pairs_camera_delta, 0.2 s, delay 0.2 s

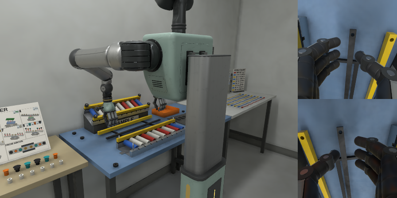R 82 76 1647, 4 98 19, 71 10 -70, 25, tips 0 -22 145, 23 21 147, 0 20 147, -23 20 147. L -254 160 1317, 4 98 19, -71 -10 70, 25, tips 0 22 145, 23 -20 147, 0 -20 147, -23 -20 147. Base. Camera 579, 0 -97 -23

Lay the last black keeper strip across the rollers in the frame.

R: position x=-7 y=+59 z=+24 rotation rx=+0.3 ry=-0.2 rz=-0.2 grip=+1 thumb thumb_x=+0 thumb_y=+0 thumb_z=+0 index index_x=+0 index_y=+0 index_z=+0 middle middle_x=+0 middle_y=+1 middle_z=+0 ring ring_x=+0 ring_y=+0 ring_z=+0 | L: position x=-6 y=+56 z=+20 rotation rx=+0.4 ry=+0.0 rz=-0.1 grip=+1 thumb thumb_x=+0 thumb_y=+0 thumb_z=+0 index index_x=+0 index_y=+0 index_z=+0 middle middle_x=+0 middle_y=+0 middle_z=+0 ring ring_x=+0 ring_y=+0 ring_z=+0 | base forward=+0 left=+0 turn_left=+0.0
